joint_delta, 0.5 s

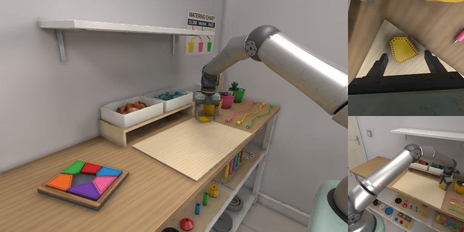R joints 20 60 -19 61 19 63 13, 632 -326 34, 0 1 -100, -79 -62 -1, 80. Torso joints 500. Base. Camera 178 523 401, 57 -74 -36, -78 -62 3

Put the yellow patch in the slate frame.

R500504501503501493499500 B500500500
